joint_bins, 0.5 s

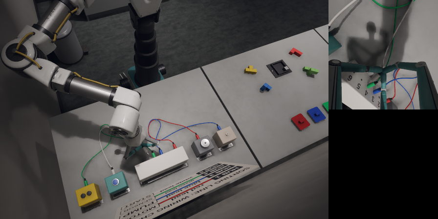R joints 74 59 -85 107 79 -73 -67, 578 -275 21, 7 14 -99, -44 89 10, 0, tips 0 -9 166, 2 2 167, -6 4 165. Torso joints 349. Base. Camera 815 -343 910, -36 23 -90, 45 89 5

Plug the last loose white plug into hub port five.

127 127 129 125 128 129 131 0 128 128 128 128 128 128 128 128 128 128 128 128 128
